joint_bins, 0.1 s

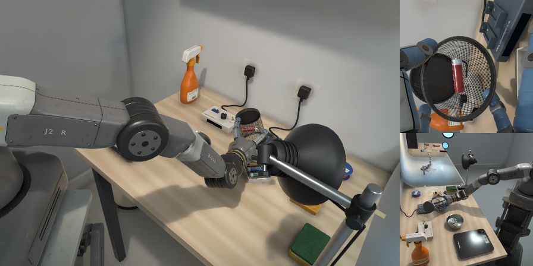R joints 71 103 40 -46 -52 -119, 347 -561 824, 80 -58 -16, 23 54 -81, 71, tips 0 -46 123, 84 0 118, 0 38 122, -76 0 122. Torso joints 280. Camera -284 -302 1357, 78 -11 -62, -9 -99 7

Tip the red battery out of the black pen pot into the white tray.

128 130 125 128 126 130 114 128 128 128 128 128 128 128 128 128 128 128 128 128
